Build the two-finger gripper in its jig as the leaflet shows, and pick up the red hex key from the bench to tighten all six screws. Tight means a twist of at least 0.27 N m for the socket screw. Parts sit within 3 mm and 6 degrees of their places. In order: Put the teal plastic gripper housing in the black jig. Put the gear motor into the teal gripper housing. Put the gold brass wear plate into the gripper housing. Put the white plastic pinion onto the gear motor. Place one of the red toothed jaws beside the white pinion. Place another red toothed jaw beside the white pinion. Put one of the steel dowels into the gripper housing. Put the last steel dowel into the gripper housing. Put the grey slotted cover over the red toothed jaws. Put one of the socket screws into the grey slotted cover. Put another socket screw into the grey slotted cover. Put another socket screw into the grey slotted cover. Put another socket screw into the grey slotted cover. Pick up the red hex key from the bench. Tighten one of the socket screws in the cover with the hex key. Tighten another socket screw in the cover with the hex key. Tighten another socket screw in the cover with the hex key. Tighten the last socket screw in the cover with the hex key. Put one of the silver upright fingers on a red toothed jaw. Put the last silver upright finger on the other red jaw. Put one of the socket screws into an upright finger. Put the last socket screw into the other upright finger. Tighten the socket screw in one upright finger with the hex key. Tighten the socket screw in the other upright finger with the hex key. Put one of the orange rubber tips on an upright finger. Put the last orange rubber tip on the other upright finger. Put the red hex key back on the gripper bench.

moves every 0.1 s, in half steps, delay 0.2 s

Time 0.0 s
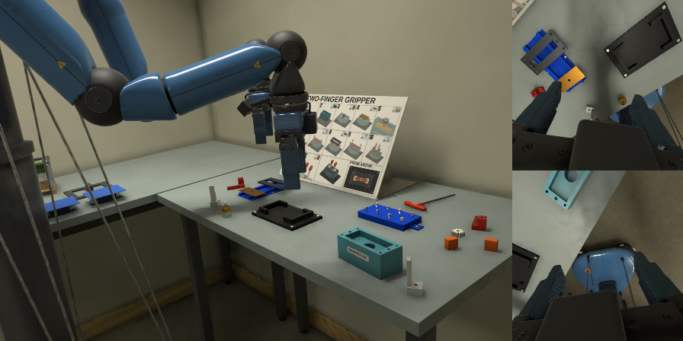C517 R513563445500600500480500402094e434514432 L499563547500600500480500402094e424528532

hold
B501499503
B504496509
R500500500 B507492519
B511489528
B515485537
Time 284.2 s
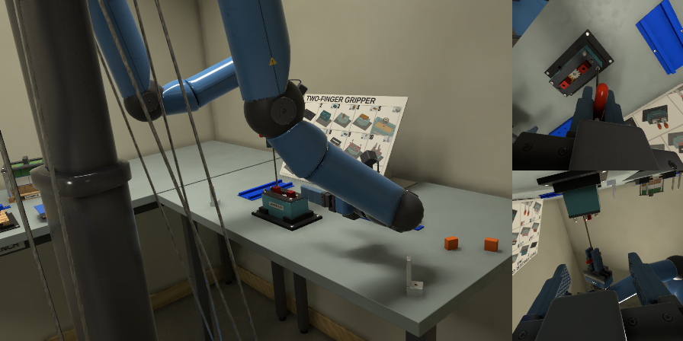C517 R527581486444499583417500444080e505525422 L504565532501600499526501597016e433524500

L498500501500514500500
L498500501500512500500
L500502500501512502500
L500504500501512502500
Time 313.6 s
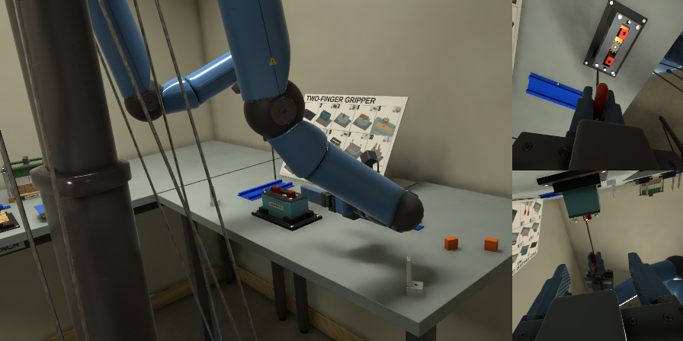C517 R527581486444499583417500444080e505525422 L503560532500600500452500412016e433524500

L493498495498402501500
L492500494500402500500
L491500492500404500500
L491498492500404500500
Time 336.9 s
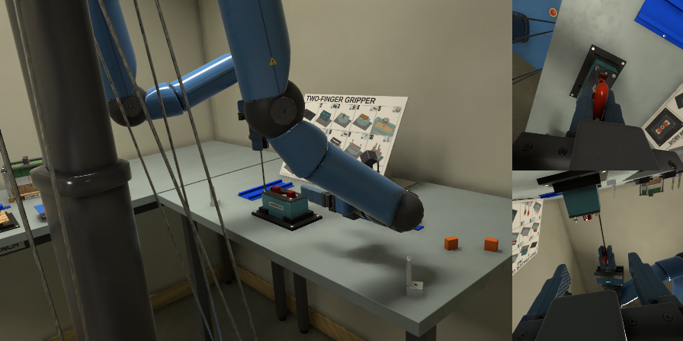C517 R527581486444499583417500444080e505525422 L496565526500600500562500579016e424525496

L500504500500502500500
L500502500500512500500
L498502501500520500500
L498502501500514500500
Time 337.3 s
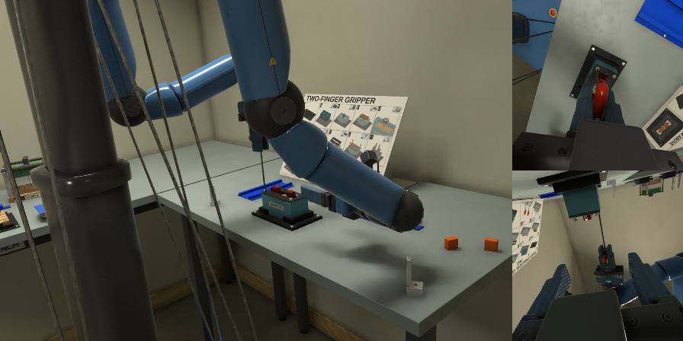C517 R527581486444499583417500444080e505525422 L496566526500600500563500578016e424525496

hold
hold
L500502500500514500500
L500502500500530500500
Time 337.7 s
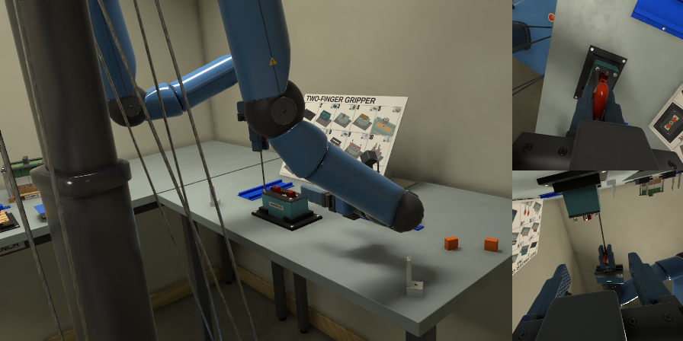C517 R527581486444499583417500444080e505525422 L496566526500600500569500572016e424525496

L500502500500548500500
L500504500500564500500
L500504500500580500500
L498504501500592500500
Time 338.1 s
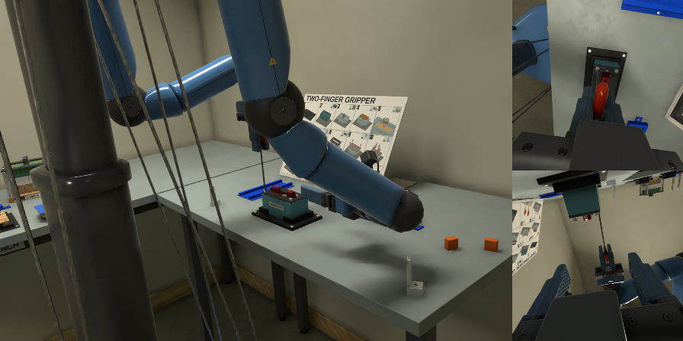C517 R527581486444499583417500444080e505525422 L496566526500600500586500550016e424525496

L498502501500598500500
L498502501500598500500
L500502500502598499500
L500502500502598499500
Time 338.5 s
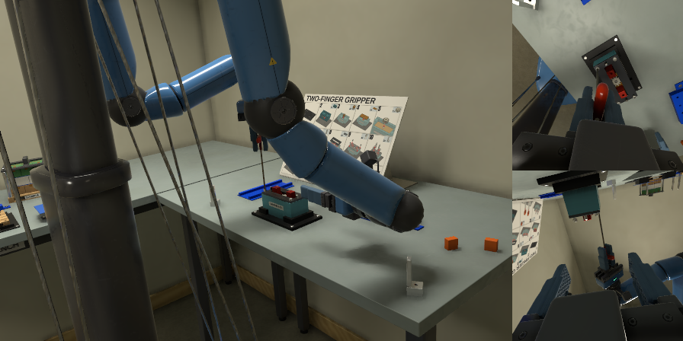C517 R527581486444499583417500444080e505525422 L496566526500600499599500483016e424525496

L500502500502598499500
L500502500500598500500
L500502500500596500500
L500502500502596499500
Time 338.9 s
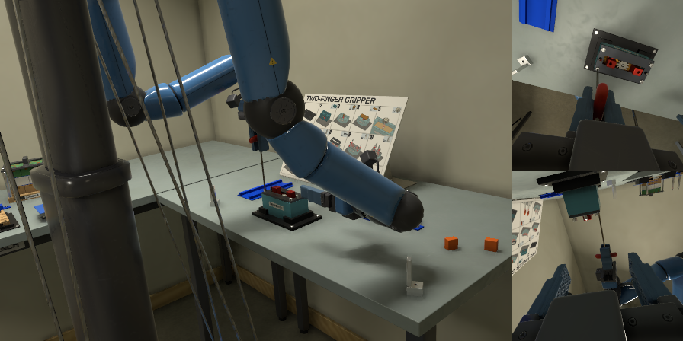C517 R527581486444499583417500444080e505525422 L496566526500600500561499420016e424525496

L500502500502598499500
L500502500502598499500
L501502502502596499500
L501502502500596500500
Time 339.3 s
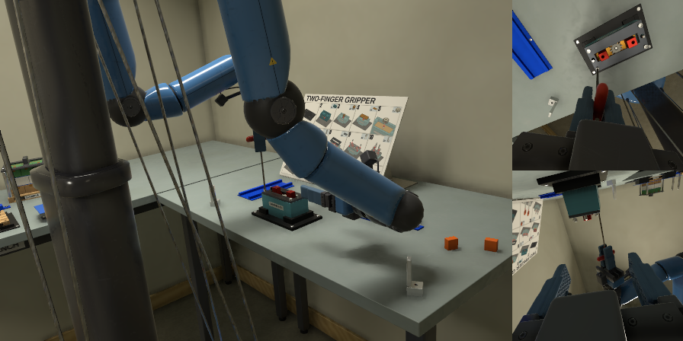C517 R527581486444499583417500444080e505525422 L496566526500600500481500402016e424525496

L501502502500596500500
L500502500502596499500
L500502500502598499500
L500502500502598499500
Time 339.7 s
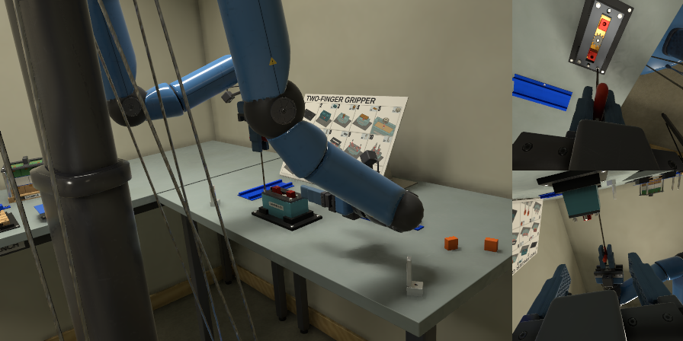C517 R527581486444499583417500444080e505525422 L496566526500600500420500440016e424525496

L500502500502596499500
L500502500500596500500
L501502502500596500500
L500502500499596498500
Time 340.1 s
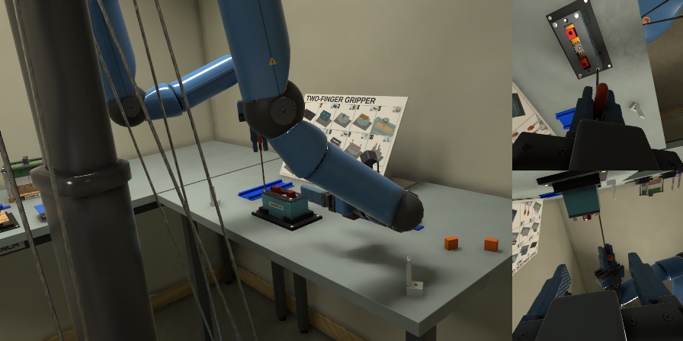C517 R527581486444499583417500444080e505525422 L496566526500600500400500501016e424525496

L500502500499586498500
L500502500502572499500
L500502500502554499500
L500502500500536500500
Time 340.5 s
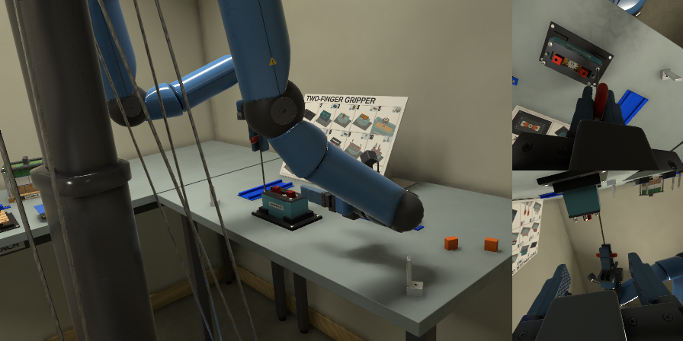C517 R527581486444499583417500444080e505525422 L496566526500600500427500569016e424525496

L500498500500518500500
L500496500499506498500
L500492500
L500492500500498500500
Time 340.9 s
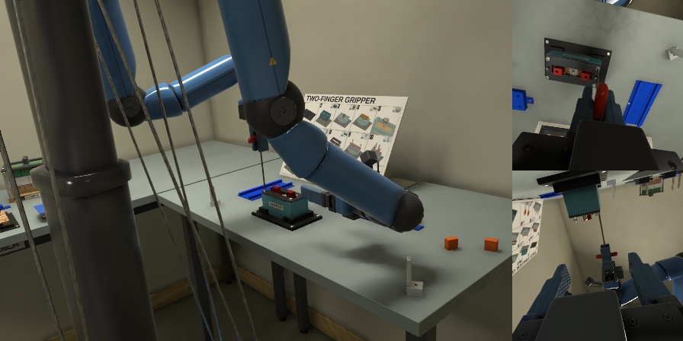C517 R527581486444499583417500444080e505525422 L496565526500600500440501580016e424525496

L500494500500486500500
L500498500500470500500
L500500500500452500500
L500500500500436500500
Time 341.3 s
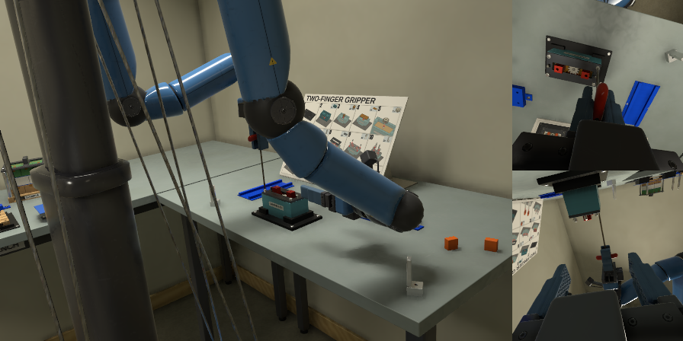C517 R527581486444499583417500444080e505525422 L496564526501600499434501575016e424525496

L500498500500420500500
L500498500500408500500
L500500500498404501500
L500500500498402501500
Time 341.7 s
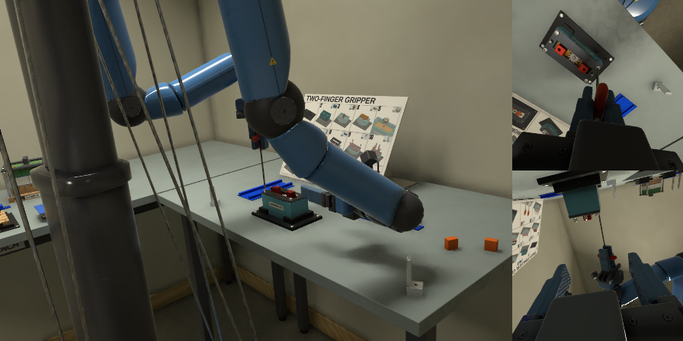C517 R527581486444499583417500444080e505525422 L496564526501600500405501531016e424525496

L500500500500402500500
L500498500500404500500
L500498500500404500500
L500500500498402501500
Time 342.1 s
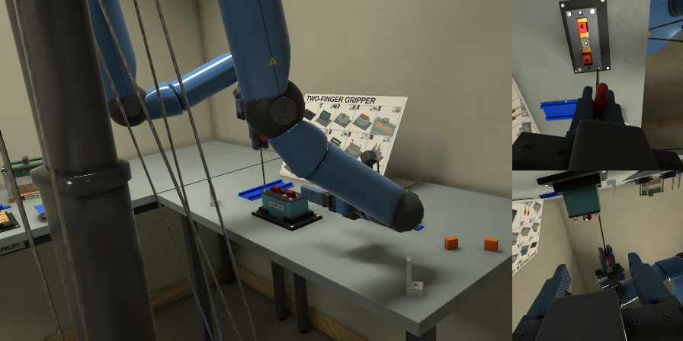C517 R527581486444499583417500444080e505525422 L496564526501600500409501458016e424525496

L499500498498402501500
L499500498500402500500
L500500500500402500500
L500498500500402500500
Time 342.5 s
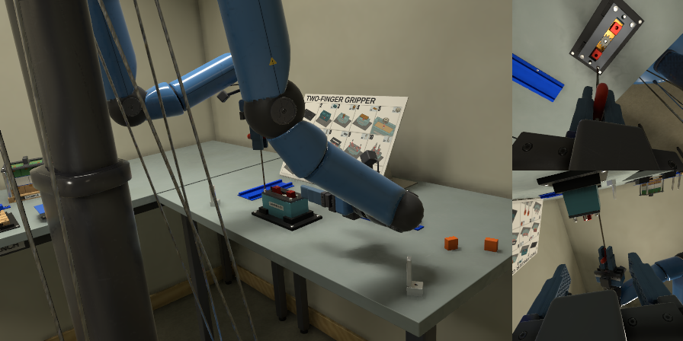C517 R527581486444499583417500444080e505525422 L496564526500600500463500407016e424525496

L500498500500402500500
L500500500498402501500
L500500500498402501500
L500500500500404500500
